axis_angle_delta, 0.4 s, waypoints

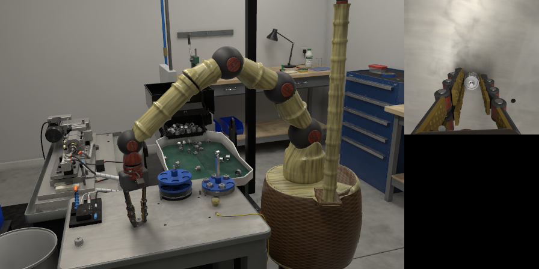R 637 294 27, 0 0 -100, -84 -55 0, 26. Base. Camera 275 1406 690, 11 -95 -31, -99 -10 -4

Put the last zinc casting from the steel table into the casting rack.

position: -8.8 -7.6 8.2; rotation: -0.01 0.01 1.00 21.3; gripper: 0.0
base: 0.0 0.0 0.0
